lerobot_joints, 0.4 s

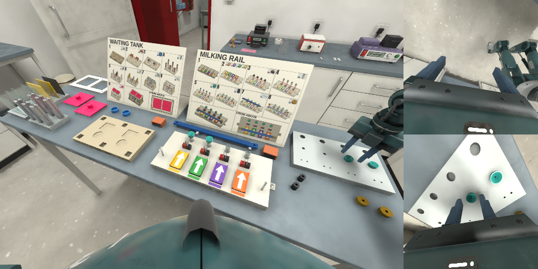R joints 81 78 -89 85 -91 82 59, 433 -511 53, 0 0 -100, -79 -62 0, 39. L joints 94 115 -72 127 -78 109 3, 217 471 206, 0 0 -100, -19 -98 0, 110. Torso joints 402. Base. Head 0 45. Camera 110 0 472, 70 0 -71, 0 -100 0
{"right_j1.pos": 80.8, "right_j2.pos": 77.6, "right_j3.pos": -89.0, "right_j4.pos": 84.6, "right_j5.pos": -91.2, "right_j6.pos": 81.6, "right_j7.pos": 58.9, "right_grip.pos": 35, "left_j1.pos": 94.0, "left_j2.pos": 114.7, "left_j3.pos": -72.0, "left_j4.pos": 126.6, "left_j5.pos": -78.2, "left_j6.pos": 108.5, "left_j7.pos": 2.5, "left_grip.pos": 100, "t1.pos": 402.4, "forward.pos": 0.0, "left.pos": 0.0, "turn_left.pos": 0.0, "pan.pos": -0.1, "tilt.pos": 45.3}

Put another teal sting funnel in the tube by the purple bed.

{"right_j1.pos": 79.5, "right_j2.pos": 77.5, "right_j3.pos": -89.5, "right_j4.pos": 84.4, "right_j5.pos": -91.3, "right_j6.pos": 79.9, "right_j7.pos": 58.9, "right_grip.pos": 35, "left_j1.pos": 94.0, "left_j2.pos": 114.7, "left_j3.pos": -72.0, "left_j4.pos": 126.6, "left_j5.pos": -78.2, "left_j6.pos": 108.5, "left_j7.pos": 2.5, "left_grip.pos": 100, "t1.pos": 402.4, "forward.pos": 0.0, "left.pos": 0.0, "turn_left.pos": 0.0, "pan.pos": -0.1, "tilt.pos": 45.3}
